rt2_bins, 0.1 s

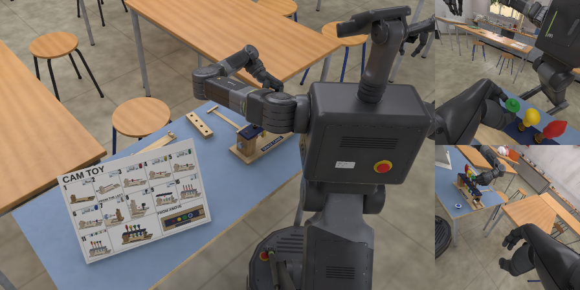R 530 -307 1054, -8 3 -100, 38 93 0, 24, tips 15 27 124, 24 66 126, 6 66 126, -10 40 66, -22 40 60. L 355 204 912, -77 0 -64, 1 100 -1, 7, tips 16 -30 124, 15 -61 125, 7 -44 67, -10 -41 60, -21 -40 54. Base. Camera -810 343 1878, 70 5 -72, 6 -100 0

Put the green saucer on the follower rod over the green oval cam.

0 121 141 119 131 133 130 147 128 124 128 128 132 128 128 132 128 128 128 128 128 128 128 128 128 128 128 128 128 242 127 130 129 129 126 129 128 129 129 128 128 128 128 128 128 128 128 128
